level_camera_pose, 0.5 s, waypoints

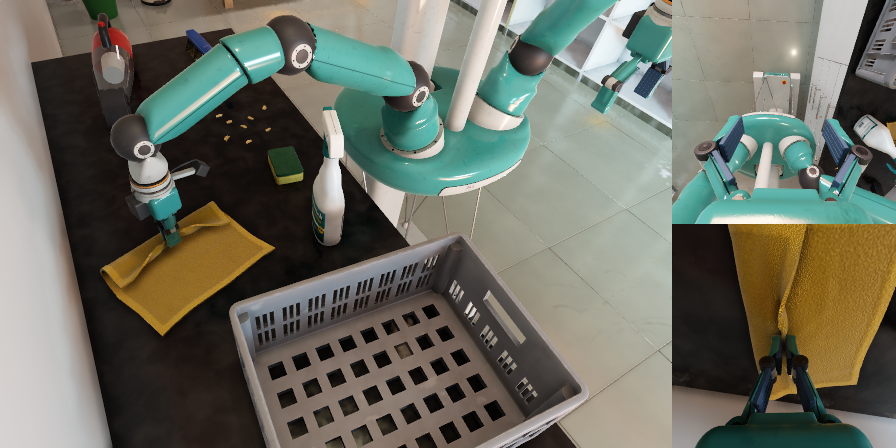R -277 673 544, 1 100 -1, 75 -2 -67, 4. L 482 370 613, 0 100 0, -87 0 -49, 96. Camera 715, 5 75 66, 100 -6 0
R431668386501600499575498433004 L620592403500600500413500451096

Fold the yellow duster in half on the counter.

R448667372508599492574489433000
